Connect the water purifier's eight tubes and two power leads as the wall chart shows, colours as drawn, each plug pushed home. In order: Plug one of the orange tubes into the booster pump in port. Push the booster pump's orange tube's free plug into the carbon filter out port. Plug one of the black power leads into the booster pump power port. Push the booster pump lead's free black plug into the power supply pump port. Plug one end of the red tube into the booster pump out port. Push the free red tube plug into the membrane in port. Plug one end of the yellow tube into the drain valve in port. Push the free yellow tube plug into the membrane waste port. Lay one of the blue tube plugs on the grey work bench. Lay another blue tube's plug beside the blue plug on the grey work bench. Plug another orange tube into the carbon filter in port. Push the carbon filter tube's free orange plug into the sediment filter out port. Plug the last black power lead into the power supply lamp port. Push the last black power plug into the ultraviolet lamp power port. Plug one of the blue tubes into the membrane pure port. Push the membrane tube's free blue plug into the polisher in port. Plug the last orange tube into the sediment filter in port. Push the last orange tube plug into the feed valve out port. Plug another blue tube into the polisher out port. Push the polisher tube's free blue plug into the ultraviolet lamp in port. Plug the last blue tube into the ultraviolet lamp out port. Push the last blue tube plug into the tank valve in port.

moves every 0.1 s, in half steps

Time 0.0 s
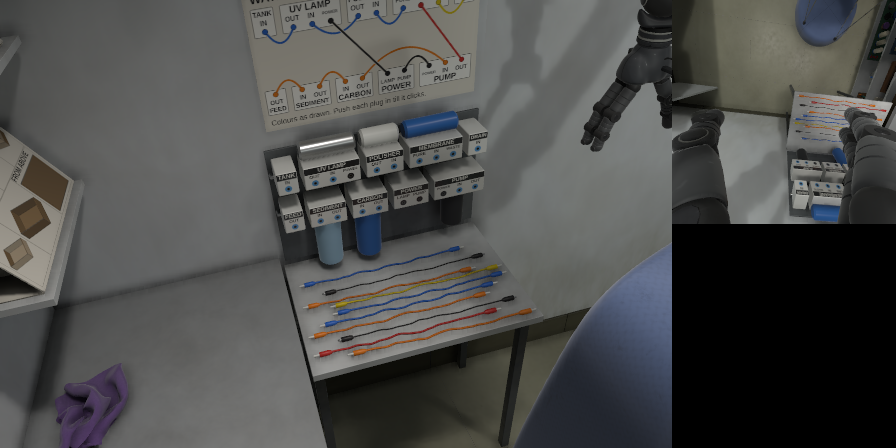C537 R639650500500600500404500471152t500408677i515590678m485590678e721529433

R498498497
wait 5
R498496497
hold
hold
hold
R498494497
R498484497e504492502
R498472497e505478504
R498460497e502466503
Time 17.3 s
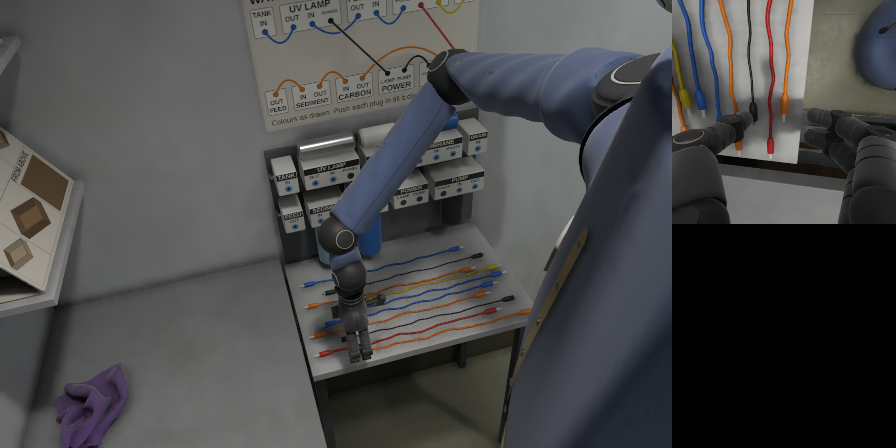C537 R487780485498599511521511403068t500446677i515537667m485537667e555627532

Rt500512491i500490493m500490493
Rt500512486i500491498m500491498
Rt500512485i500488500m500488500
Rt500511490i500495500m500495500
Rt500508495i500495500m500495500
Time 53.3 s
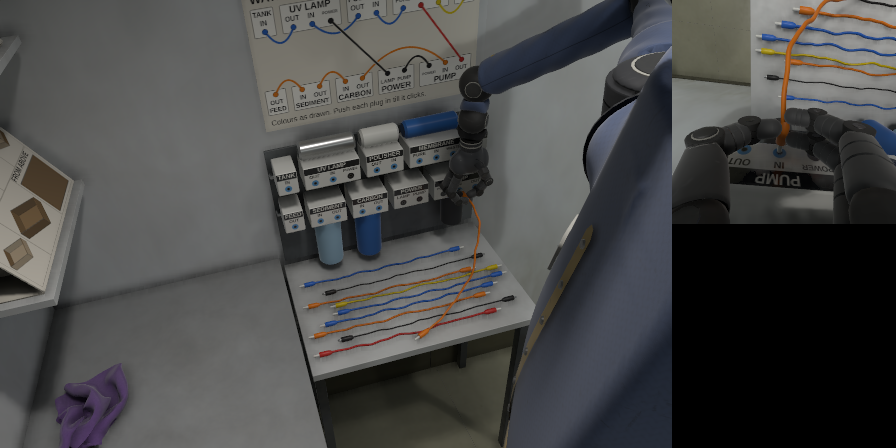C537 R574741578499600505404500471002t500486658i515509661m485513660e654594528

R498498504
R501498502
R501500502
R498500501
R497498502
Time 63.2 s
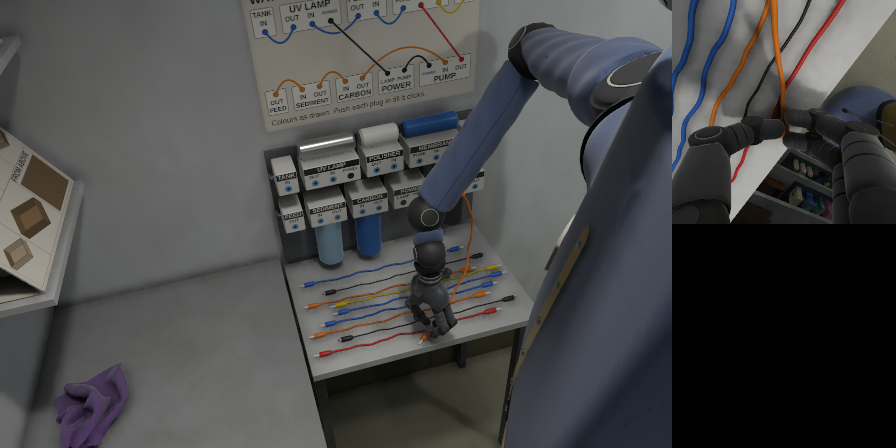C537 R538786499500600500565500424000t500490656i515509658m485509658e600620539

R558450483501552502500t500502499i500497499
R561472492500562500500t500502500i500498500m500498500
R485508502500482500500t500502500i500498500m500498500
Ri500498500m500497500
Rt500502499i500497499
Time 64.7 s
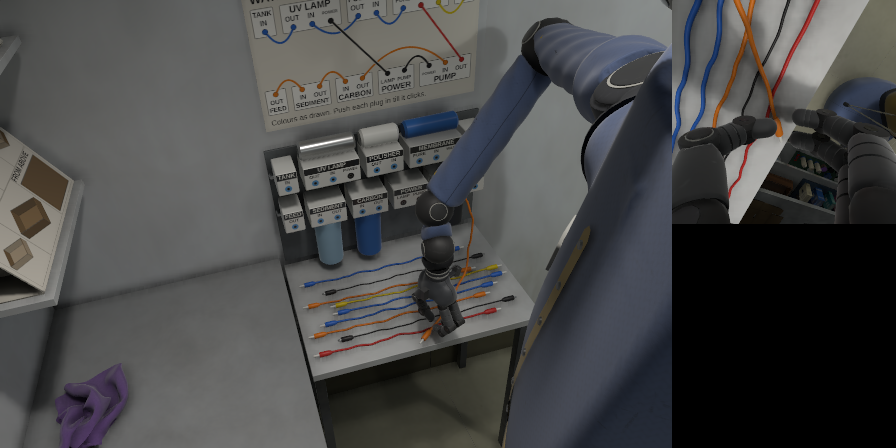C537 R542784499500600500558500419016t500480659i515519660m485518660e607618538

R502492496
R505474497e508484502
R510462496500506500500
R514472496500524500500
R521488496499538498500
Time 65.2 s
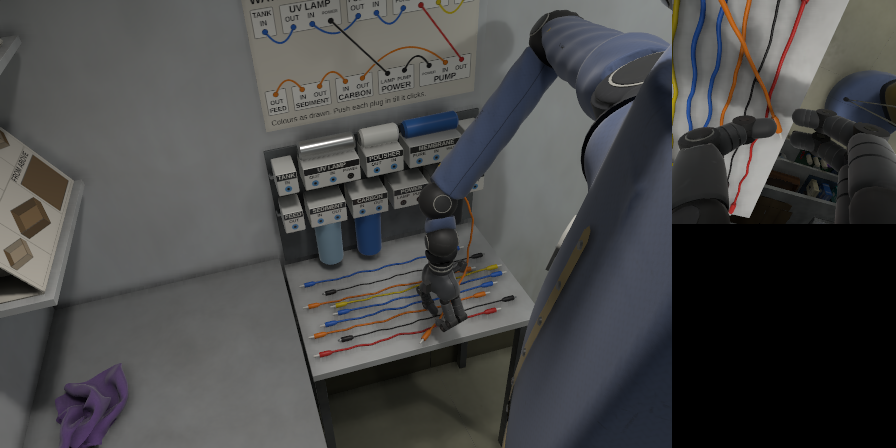C537 R543778498500600500551500414016t500480659i515519660m485519660e610614539

R517496497499540498500
R511498498500534500500
R511498498500526500500
R511498498500520500500
hold
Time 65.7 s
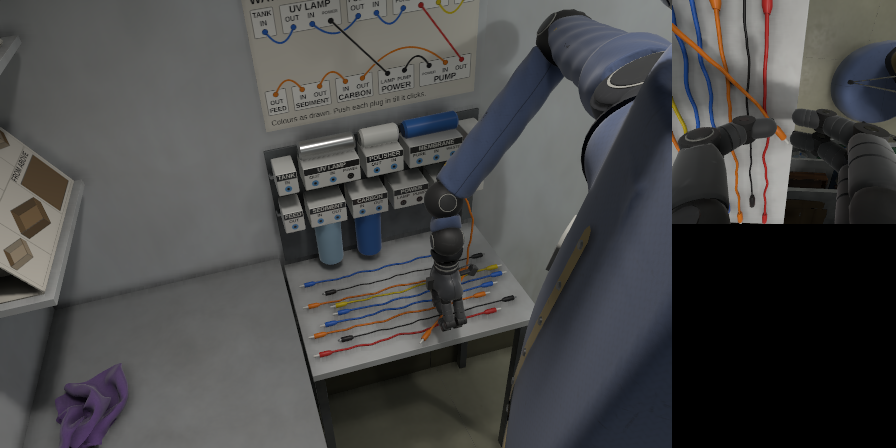C537 R547778498500600500523500403016t500480659i515519660m485519660e614614538

hold
R501496497
hold
hold
R501498497
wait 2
R490496495500488500500
R478496490500474500500
R471496487500462500500e470502505
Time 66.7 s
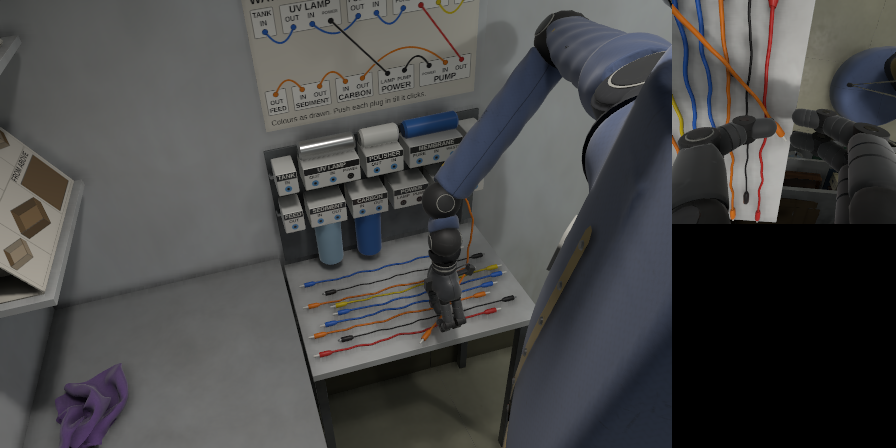C537 R546778498500600500529500404016t500480659i515519660m485519660e612615538

R470494486500454500500
R472494485500450500500
R474496485500450500500
R475496487501458502500
R475494490501464502500
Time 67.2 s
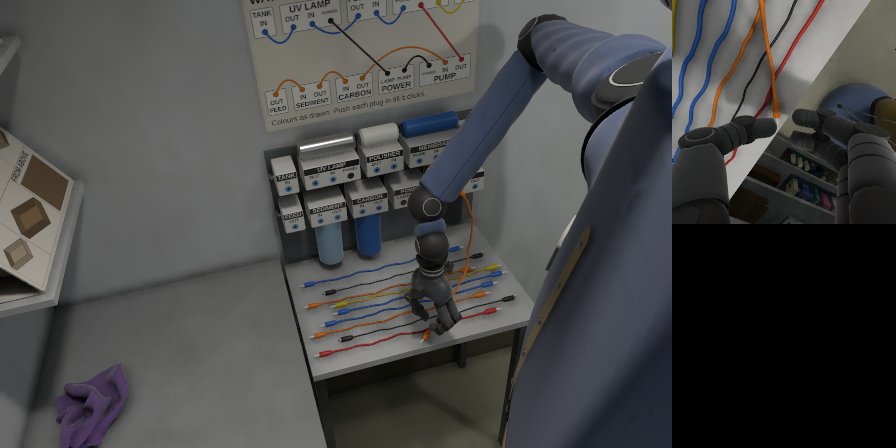C537 R537778494500600499570500428016t500480659i515519660m485519660e604616539

R478496490500472500500
R480498491500480500500
R491498494502490499500
R498498497
hold
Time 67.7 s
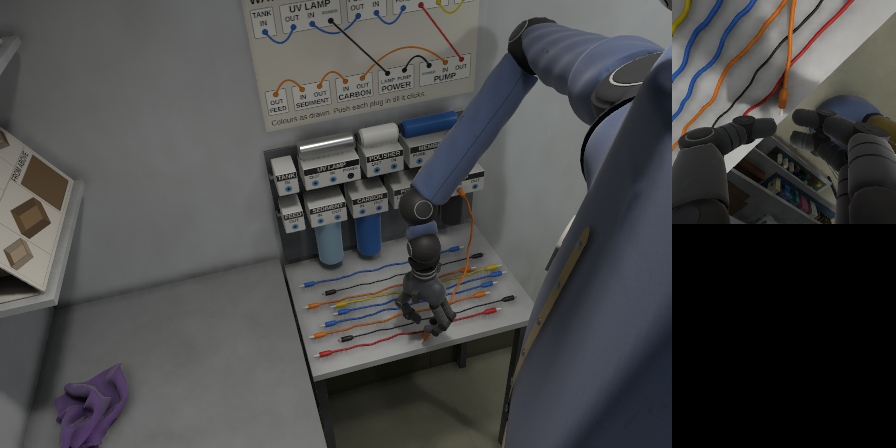C537 R533778493500600500580500441016t500480659i515519660m485519660e599617539

hold
hold
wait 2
R507516507500502500500e497502499
R514538515500504500500e496512498
R515550517501506502500e495520496
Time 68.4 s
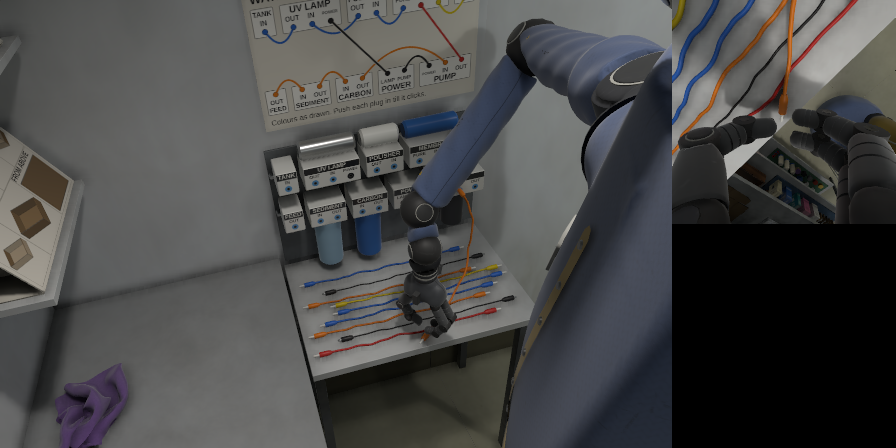C537 R534782495500600500579499439016t500480659i515519660m485519660e598618539

R514550515
R510540508500502500500
R506530501500502500500
R502514499
hold
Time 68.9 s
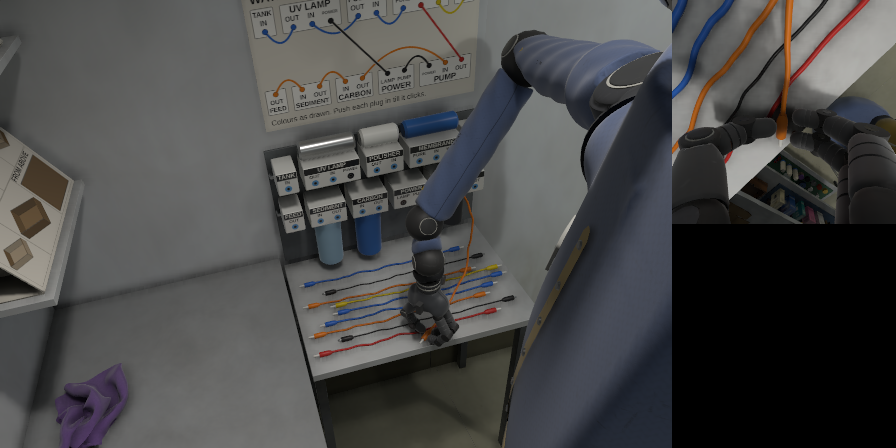C537 R536793497500600500578500437016t500480659i515519660m485519660e596623538

hold
Rt500505500i500496500m500496500
Rt500506500i500495500m500495500
Rt500506500i500495500m500495500
Rt500504500i500495500m500495500
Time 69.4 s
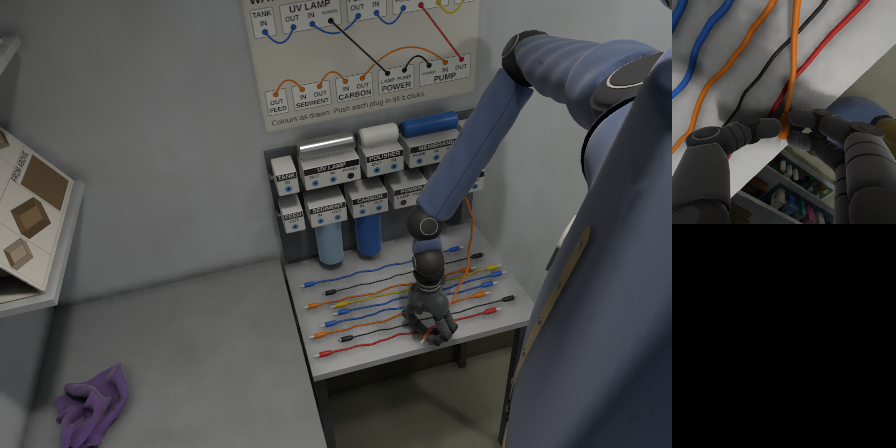C537 R536793497500600500578500437006t500485659i515514660m485514660e596623538

Rt500503500i500495500m500495500
Rt500500498i500499499m500499499
Rt500503496i500497497m500497497
Rt500506494i500496496m500495496
Rt500507496
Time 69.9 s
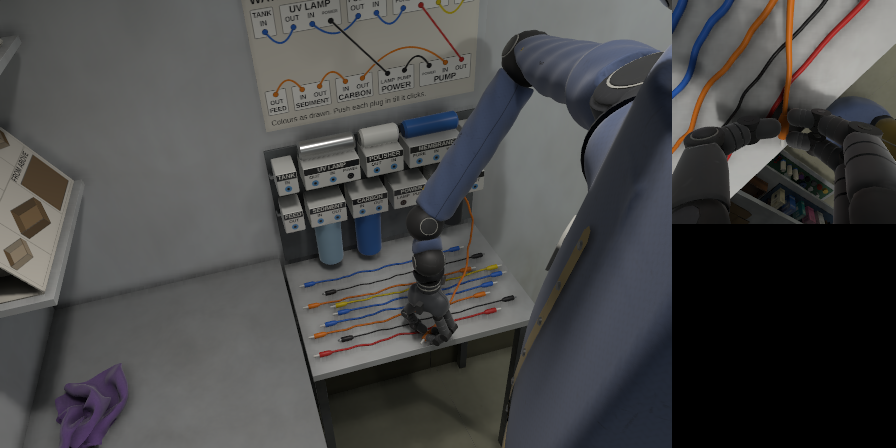C537 R536792497500600500578500437006t500485658i515513660m485514660e596623538

Ri500495498m500494497
hold
hold
R505472497500504500500
R510450496500512500500
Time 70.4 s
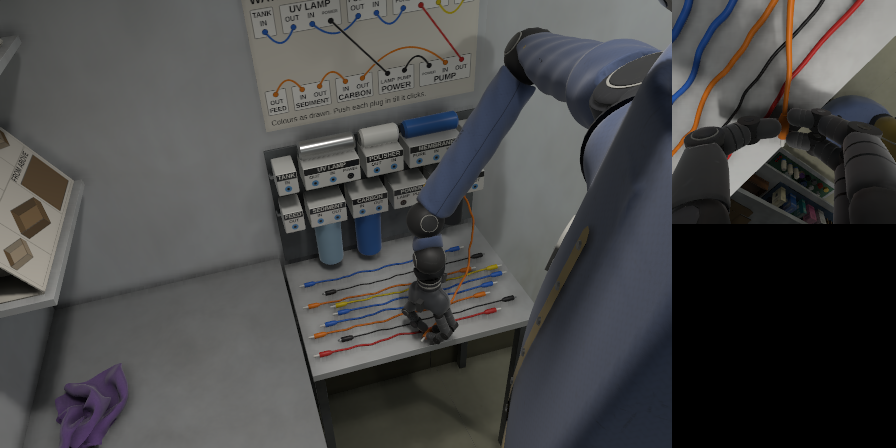C537 R537790497500600500577500436005t500485658i515513660m485514660e598622538

R522444493500536500500
R533452489500562500500e548476501
R533474496500572500500e540482501
R523500507500570500500
R511530510500548500500
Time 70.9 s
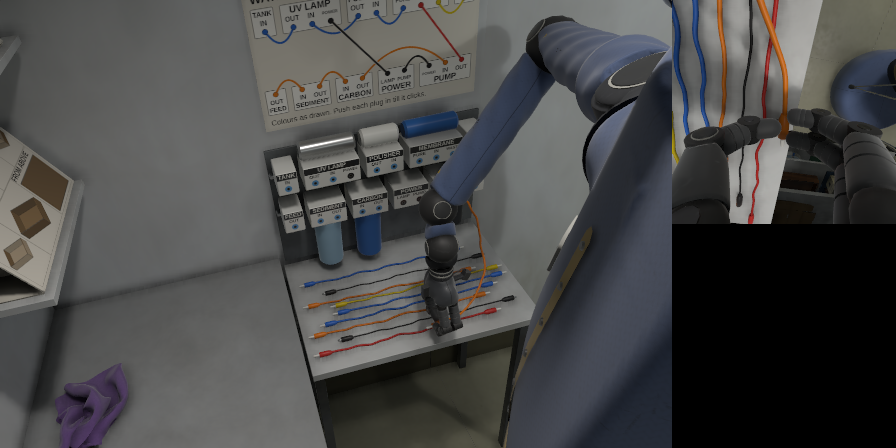C537 R544783497500600500530500404005t500485658i515513660m485514660e609617538

R503550508500522500500
R499546503500508500500
R502532499
R502514496
R502502496
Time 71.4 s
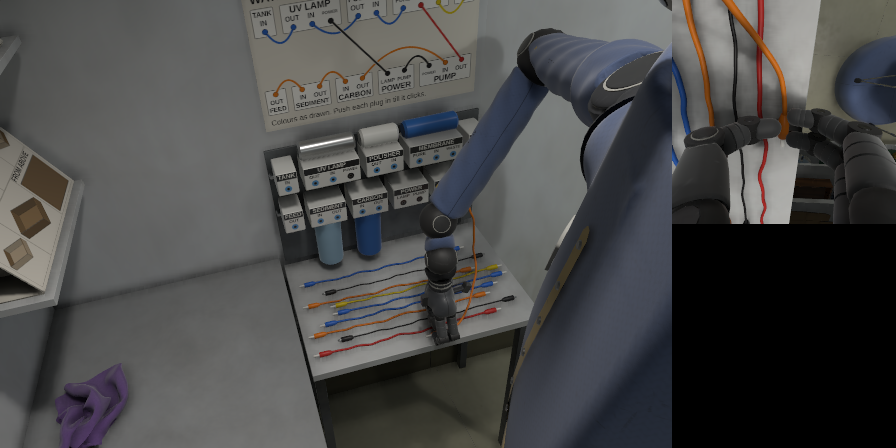C537 R544793498500600500524500403005t500485658i515513660m485514660e605623537

hold
hold
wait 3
Rt500503499i500498499m500497499
Rt500499500i500501500m500501500
Rt500498500i500502500m500502500
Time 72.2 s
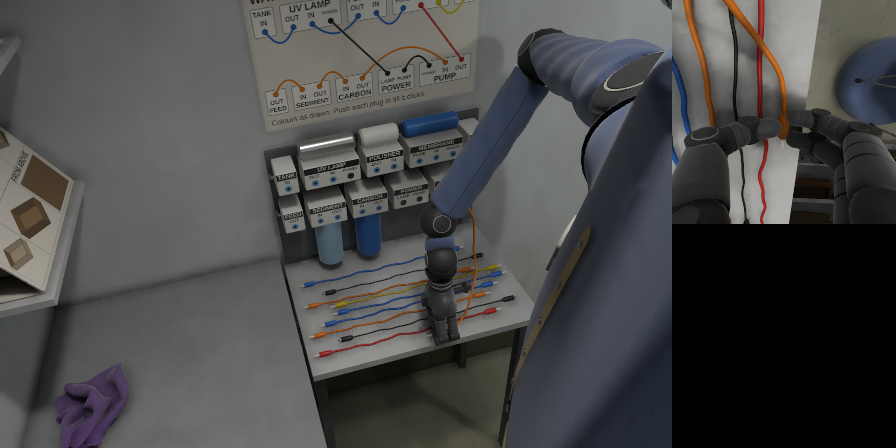C537 R544793498500600500524500403006t500485659i515513660m485514660e605623537

Rt500497500i500503500m500503500
Rt500496500i500505500m500504500
Rt500496500m500504500
hold
hold
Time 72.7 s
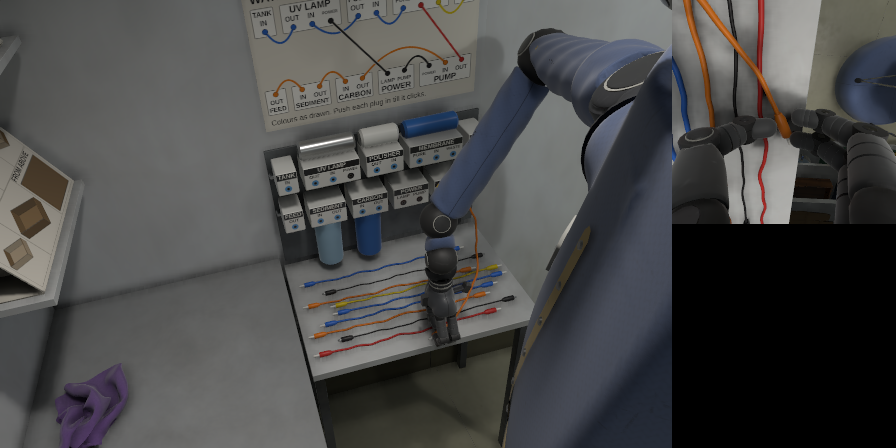C537 R544793498500600500524500403016t500480659i515518660m485519660e605623537

hold
Ri500501500
R501484497
R499464498
R493450497
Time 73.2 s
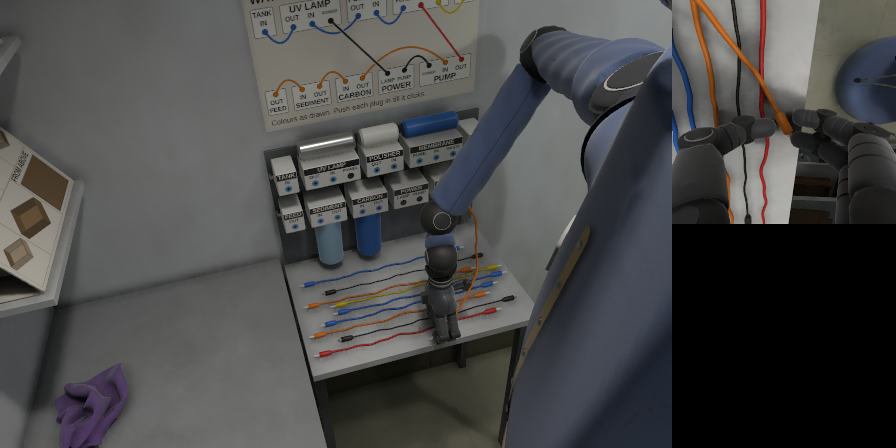C537 R544790498500600500524500403017t500479659i515519660m485519660e607621538

R488444491e510472505
R486450492499502498500
R484460493
R491476494
R498490497
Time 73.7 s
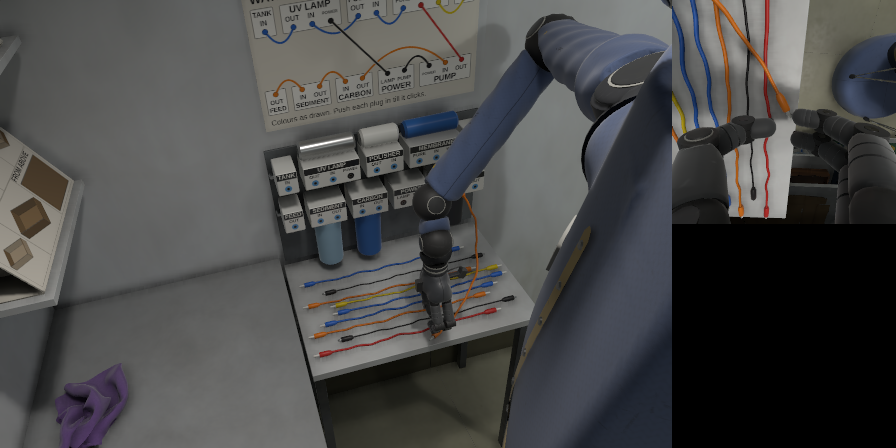C537 R540778497500600499523500403017t500479659i515519660m485519660e608616539

hold
hold
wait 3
R501500497500498500500
R504508500500490500500
R508516502500482500500
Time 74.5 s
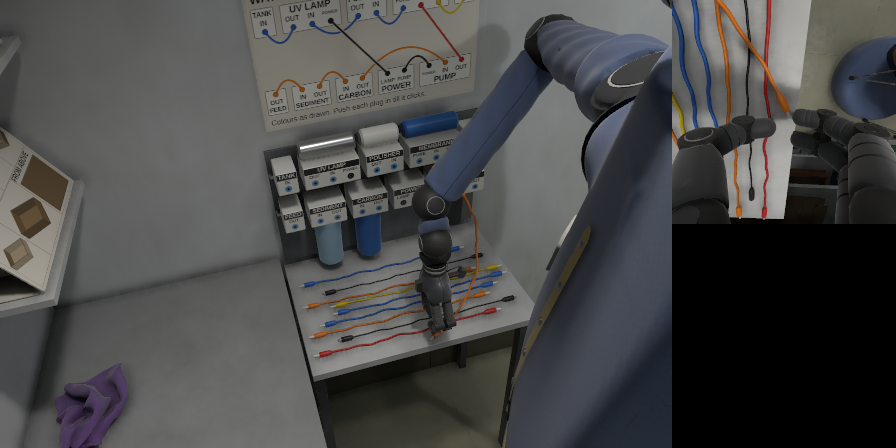C537 R540779497500600499526499403017t500479659i515519660m485519660e608616539

R508520502500476500500
R510520501500472500500
R508516502500468500500
R509514504500468500500
R511514503500468500500
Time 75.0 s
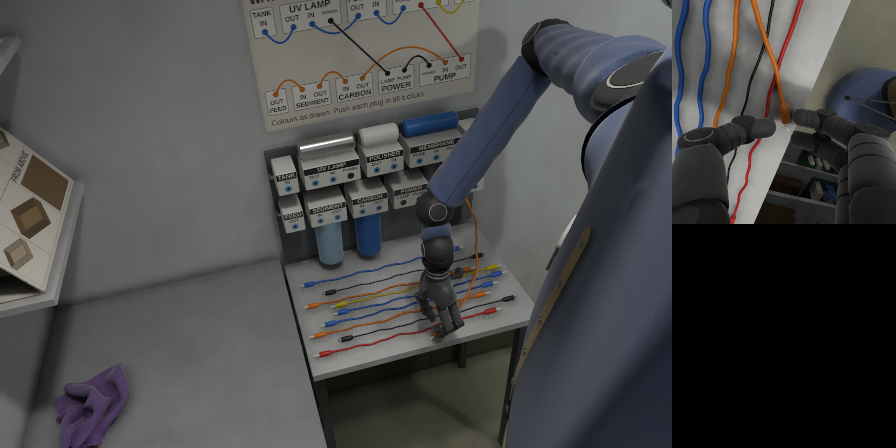C537 R543785499501600499551499414017t500479659i515519660m485519660e606619538

R511514503500470500500
R508516502500474500500
R506518501501480502500
R504522500501488502500
R503522498500496500500
